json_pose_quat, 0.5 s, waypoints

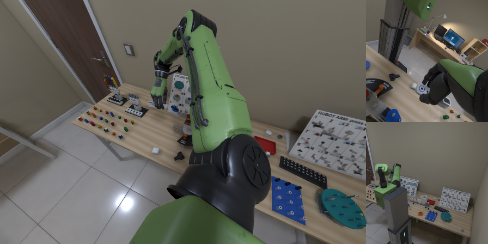R 445 -422 278, -4 6 -100, -22 97 6, 25, tips 15 22 125, 24 61 126, 7 63 125, -10 43 56. Base. Head -58 50. Camera 91 -64 721, 34 -55 -77, -85 -53 0
{"arm": {"position": [0.445, -0.422, 0.278], "rotation": [0.018, 0.110, -0.993, -0.030], "gripper": 0.025, "thumb": [0.015, 0.022, 0.125], "index": [0.024, 0.061, 0.126], "middle": [0.007, 0.063, 0.125], "ring": [-0.010, 0.043, 0.056]}, "base": [0.000, 0.000, 0.000], "head": [-1.011, 0.873]}

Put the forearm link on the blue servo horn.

{"arm": {"position": [0.433, -0.490, 0.263], "rotation": [-0.028, 0.017, -0.999, -0.023], "gripper": 0.010, "thumb": [0.016, 0.037, 0.122], "index": [0.023, 0.053, 0.123], "middle": [0.006, 0.056, 0.123]}}
